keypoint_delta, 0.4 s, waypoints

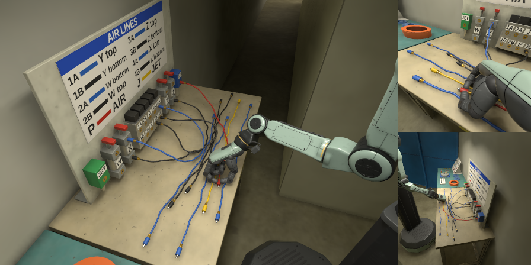R 73 762 588, -5 90 -43, -98 3 18, 0, tips 22 44 128, 25 69 131, 8 52 78, -14 50 71. Base. Camera 762, 0 66 76, 100 0 0

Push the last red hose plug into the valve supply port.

R493449512486501502487501507t503522487i504479487m500501498r500503496 B500500500
